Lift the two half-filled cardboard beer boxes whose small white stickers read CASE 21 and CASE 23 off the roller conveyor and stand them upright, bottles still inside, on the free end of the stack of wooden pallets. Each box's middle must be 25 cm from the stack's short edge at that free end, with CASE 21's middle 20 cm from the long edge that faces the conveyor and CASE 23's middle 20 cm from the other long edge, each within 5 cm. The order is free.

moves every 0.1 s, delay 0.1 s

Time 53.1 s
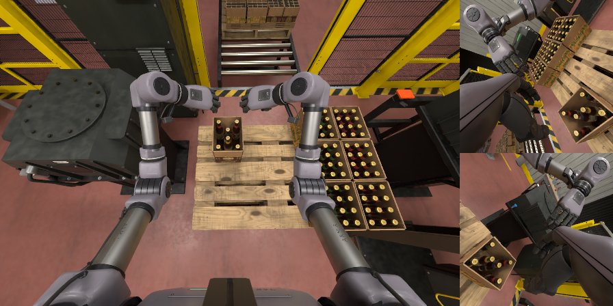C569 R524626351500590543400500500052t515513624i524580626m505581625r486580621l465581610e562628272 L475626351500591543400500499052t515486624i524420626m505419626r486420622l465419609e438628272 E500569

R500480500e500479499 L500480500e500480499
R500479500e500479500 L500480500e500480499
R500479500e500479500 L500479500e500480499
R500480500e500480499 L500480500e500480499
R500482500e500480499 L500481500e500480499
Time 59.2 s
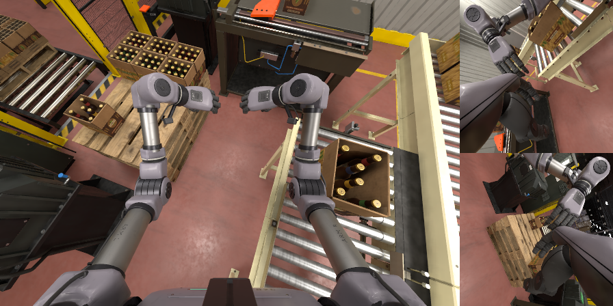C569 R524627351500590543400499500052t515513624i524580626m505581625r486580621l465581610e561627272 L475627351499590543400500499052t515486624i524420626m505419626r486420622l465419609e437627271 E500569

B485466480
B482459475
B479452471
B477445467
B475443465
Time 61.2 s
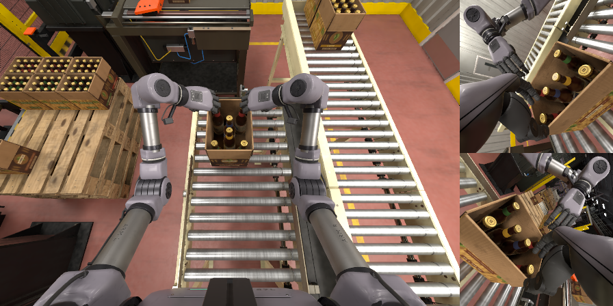C569 R525627351500590543400500500052t515513624i524580626m505581625r486580621l465581610e562627271 L475627351500590543400500499052t515486624i524420626m505420626r486420622l465419609e438627271 E500569

hold
R500501499 L500501499
R500503498 L500503498
R500508496 L500508496
R500513494 L500513495
R500518493 L500518493
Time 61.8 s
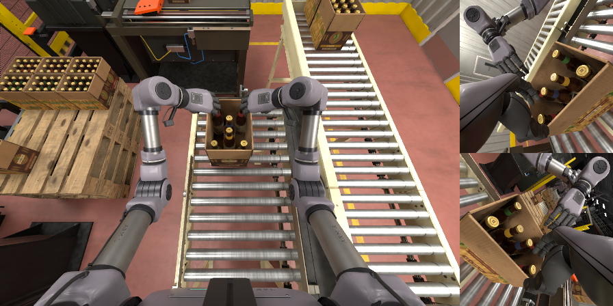C569 R525629350500590543400500500052t515513624i524580626m505581625r486580621l465581610e562628270 L475629350500590543400500499052t515486624i524420626m505420626r486420622l465419609e438629270 E500569

R499520493 L499520493
R499522494 L499523494
R499524494 L499525495
R499527495 L500527496499501500500
R499527496 L500528497
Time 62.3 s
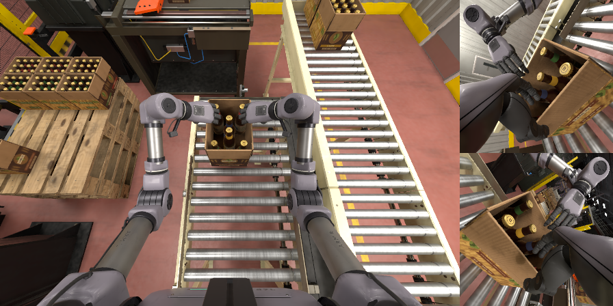C569 R524642347500590543400500500052t515513624i524580626m505581625r486580621l465581610e562634263 L475642347500590543400500500052t515486624i524420626m505420626r486420622l465419609e438634263 E500569

R500527498 L500527498
R500525499 L501525499
R500518499 L501517500
R500508500 L500508500
L500503500
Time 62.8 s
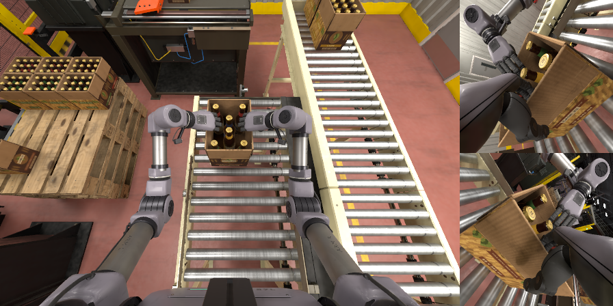C569 R524654346500590543400500500052t515513624i524580626m505581625r486580621l465581610e562639257 L475654346500591542400500500052t515486624i524420626m505420626r486420622l465419609e438638258 E500569

R500501500
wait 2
Rt500502500i500498500m500498500r500498500 Lt500498500i500502500m500503500r500502500l500502500
Rt500506500i500495500m500495500r500495500l501497500 Lt500494500i500505500m500506500r500505500l501505500
Rm500495500 Lr500505500l501505500
Rt500505500i500495500m500495500r500495500l501497500 Lt500495500i499505500m500506500r500506500l501505500
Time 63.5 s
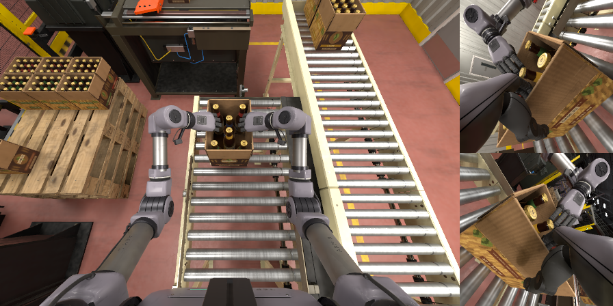C569 R524654346500590543400500500048t515515624i523578626m505579626r486578621l465580610e562639257 L475654346500591542400500500047t515484624i523421626m505422626r486422622l465422609e438638258 E500569

Rt500504500i499495500m500495500r500495500l501497500 Lt500496500i499506500m500506500r501506500l501505500
Rt500504500i499495500m500495500r500495500l501497500 Lt500496500i499506500m500506500r501506500l501505500
Rt500504500i499495500m500495500r500495500l501497500 Lt500496500i499506500m500506500r501506500l501505500
Rt500504500i499494500m500495500r500495500l501497500 Lt500496500i499506500m500506500r501506499l501505500
Rt500504500i499494500m500495500r500495500l501497500 Lt500496500i499506500m500506500r501506499l501505500
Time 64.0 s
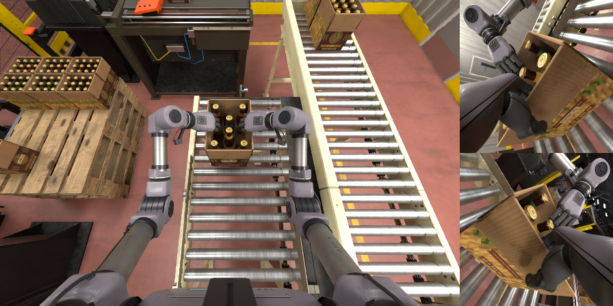C569 R524654346500590543400500500033t515522624i523570626m505571625r487571621l466575610e562639257 L475654346500591542400500500031t515477624i522430626m505432626r487431622l467430609e438638258 E500569

Rt500504500i499494500m500495500r500495500l501497500 Lt500495500i499506500m500506500r501506500l501505500
Rt500504500i499494500m500495500r500495500l501496500 Lt500495500i499506500m500506500l501505500
Rt500505500i499494500m500494500r500495500l501496500 Lt500495500i499507500m500506500r500505500l501505500
Rt500505500i499494500m500494500r500495500l501495500 Lt500495500i499507500m500506500r500506500l501505500
Rt500505500i499494500m500494500r500495500l501494500 Lt500495500i499507500m500506500r500506500l501505500
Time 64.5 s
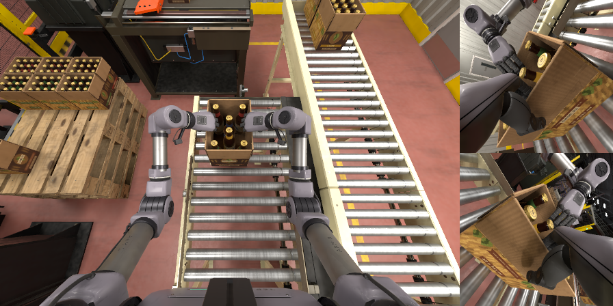C569 R524654346500590543400500500019t515528625i522561626m505563626r488563622l467569610e562639257 L475654346500591542400500500015t515470625i522440626m505441626r488439622l469437609e438638258 E500569

Rt500505500i499493500m500494500r500495500l501494500 Lt500495500i499507499m500506499r500505500l501505500
Rt500505500i500499499m500499499r500495500l501494500 Lt500495500m500505499r501506500l501505500
Rt500505500m500500499r500495500l501493500 Lm500502499l501505500
Rt500505500r500500499l501493500 Lt502486495i499508497m500505498r501507500l501507500
Rt500505500r500500499l501493499 Lt504472487i499516493m500508495r500505498l501507500
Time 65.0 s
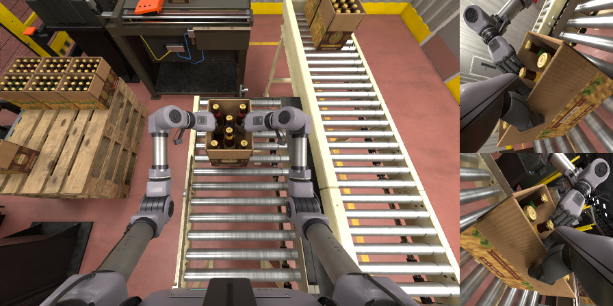C569 R524654346500590543400499500007t515536625i521558626m505558625r488557622l469560610e561639257 L475654346500591542400500500003t515466625i521447626m505447626r489447622l470445609e438638258 E500569

Rt501507497i500494498m500498499r500497499 Lt505462479i498521489m500511493r501507497
Rt502520491i499486495m500493497r500496499 Lm500511494r501508496l500504499
Rt504531483i498480491m500489495r500494498 Lr501507497l500505498
Rt505533482i498480491r501493497 Li498520490l500505498
Ri498480491m500490495l500496499 Lt506463480l500504499
Rl500496499 Ll500503499
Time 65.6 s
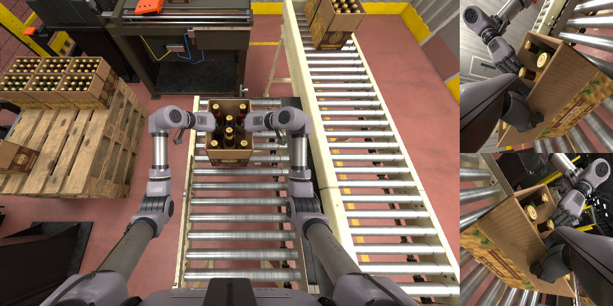C569 R524654346500590543400500500000t515541623i521556625m505557625r488556621l470556610e561639257 L475654346500591542400499501000t514464624i521449625m505448625r489449622l471449610e438638258 E500569

Rl500496499
Rl500496499 Ll500504499
hold
R502498500 L500499500
R501497500 L500498500r501508496l500505498
R501496501l499496499 L500496500l500505498
R502493501500501500500l499496499 L500494500l500505498
R502490501l499496499 L500491501l499504499
R502487501l499496499 L500487501l499504499
R501482502l499496499 L500482502t506464481l499504499
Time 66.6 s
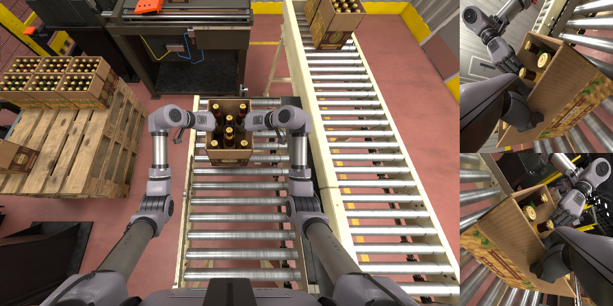C569 R524654345500591542400500500000t515541623i521556625m505557625r488557622l470556610e561638258 L475654346500591541400499501000t515463624i521448625m505448625r489449622l471449610e438638258 E500569

R500477504t505533481r500495498l500497499 L499477503502499499500i498521489r501507497
R500473504 L499473504
R500465503 L499465503
R501462503 L500462502
R501462504 L500462503
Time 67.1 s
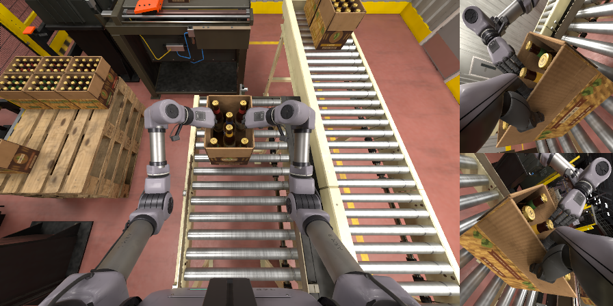C569 R524646345500591541400500500000t515541623i521556625m505557625r488557622l470556609e561636261 L475646345500591541400500501000t515463624i521448625m505448625r489448623l471449610e438636261 E500569

R501464503 L500465503
R501463503 L499464503
R501463503 L499464503
R501465502 L500465503
R501469502 L500470503
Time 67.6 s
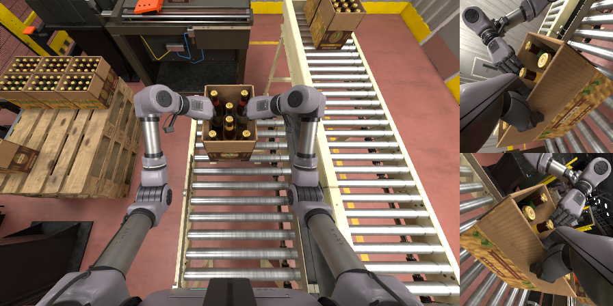C569 R524631345500591542400500500000t515541623i521556625m505557625r488557622l470556609e562631267 L476631345500591542400500501000t515463624i521448625m505448625r489448623l471449610e438631267 E500569

R500473503 L500473503
R500476502 L499477502
R500481502 L499481502
R500485502 L500485502
R500487502 L500487502
